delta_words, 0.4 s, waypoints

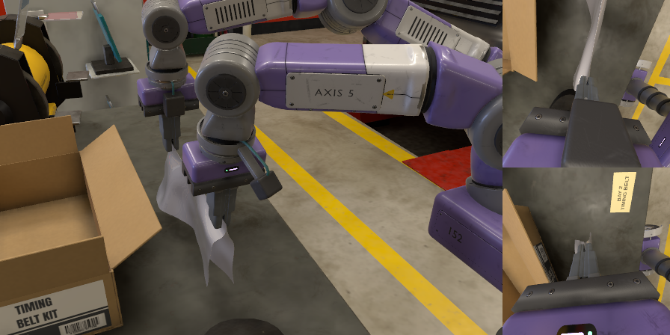R -147 376 775, -6 99 13, 91 0 40, 2. L -43 374 539, -10 97 22, 92 0 40, 2. Camera 1395, 0 48 87, 100 0 0

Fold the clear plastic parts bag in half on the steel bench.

R left 1 up 1 near 1 tipnear 1 tipleft 4 open 3 L left 2 near 1 tipnear 2 tipleft 4 close 2
